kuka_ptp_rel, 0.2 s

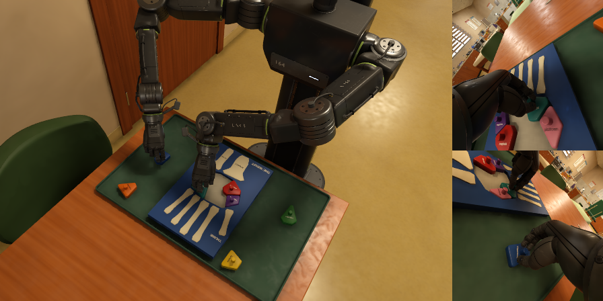R joints 93 66 -124 105 81 -22 2, 495 -269 32, 0 0 -100, 77 64 0, 18, tips 13 24 105, 20 54 105, 6 55 105, -9 34 55, -18 32 50. L joints 86 -8 -115 76 55 -81 117, 527 -91 42, 2 3 -100, -93 -37 -3, 3, tips 12 -30 104, 20 -45 105, 5 -47 105, -9 -36 47, -18 -35 43. Torso joints 670. Base. Camera 1009 244 948, -55 -29 -78, -54 84 6

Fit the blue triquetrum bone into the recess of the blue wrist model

R: PTP_REL {A1 0.01, A2 -0.09, A3 0.02, A4 -0.10, A5 0.17, A6 -0.03, A7 -0.09}
R: GRIP(18.0)
L: PTP_REL {A1 -0.41, A2 -0.04, A3 0.04, A4 -0.35, A5 -0.32, A6 0.08, A7 -0.13}
L: GRIP(0.0)
